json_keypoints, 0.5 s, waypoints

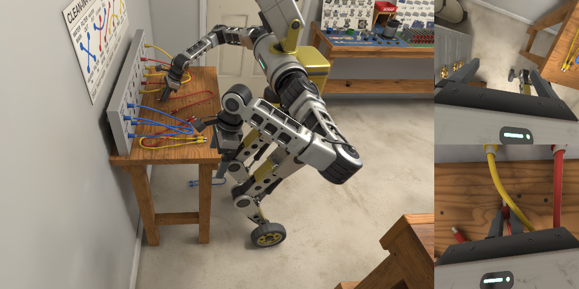R 502 -270 796, 47 8 -88, 16 -99 0, 15. L 337 380 1011, 20 0 -98, 0 -100 0, 110. Base. Camera 442 920 1590, -14 -71 -69, -99 15 4
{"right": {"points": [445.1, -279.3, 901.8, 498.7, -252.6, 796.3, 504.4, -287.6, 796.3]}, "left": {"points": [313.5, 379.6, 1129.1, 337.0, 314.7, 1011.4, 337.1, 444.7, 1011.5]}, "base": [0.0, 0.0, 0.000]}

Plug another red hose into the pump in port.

{"right": {"points": [416.4, -250.6, 952.0, 470.3, -232.0, 845.9, 473.5, -252.2, 846.0]}, "left": {"points": [314.1, 379.2, 1129.5, 337.5, 314.4, 1011.7, 337.5, 444.4, 1011.9]}, "base": [-0.1, 0.0, 0.000]}
